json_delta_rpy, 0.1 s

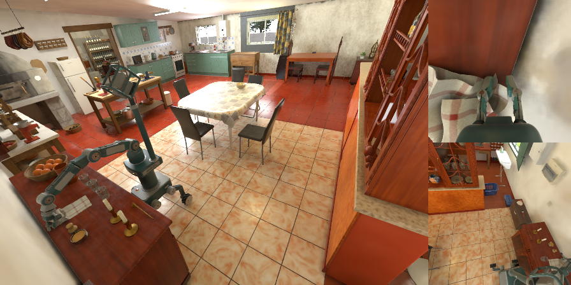R 764 186 20, 35 13 -93, 87 32 38, 24. Base. Camera 614 1484 1000, -64 -53 -56, -58 81 -10

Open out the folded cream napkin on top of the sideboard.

{"arm": {"position": {"x": 1.7, "y": 1.0, "z": 3.9}}}
